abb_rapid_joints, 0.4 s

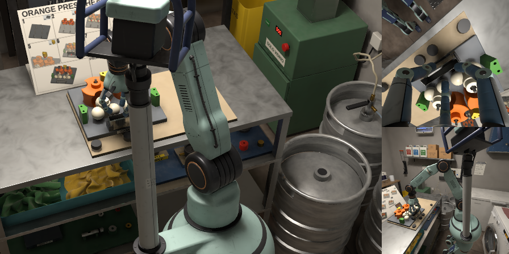R joints -15 16 107 2 52 -10, 417 127 113, -6 4 -100, 91 41 -4, 42, tips 0 -29 147, 25 14 147, -26 14 146. Torso joints 279. Base. Camera -1016 544 1444, 66 -31 -69, -39 -92 4
MoveAbsJ [-14.9,16.3,107.3,1.7,51.6,-10.1], vmax, fine, tool0;
g_MoveTo 42.2;
Set_thumb [0.0,-29.1,146.8];
Set_index [24.8,14.4,146.8];
Set_middle [-25.7,14.4,146.4];
Set_torso [279.1];
Set_base [0.0,0.0,0.0];

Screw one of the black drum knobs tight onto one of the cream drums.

MoveAbsJ [-23.2,15.3,109.7,-1.6,49.2,-45.3], vmax, fine, tool0;
g_MoveTo 42.3;
Set_thumb [0.0,-29.0,146.1];
Set_index [25.2,14.5,146.9];
Set_middle [-25.8,14.5,146.3];
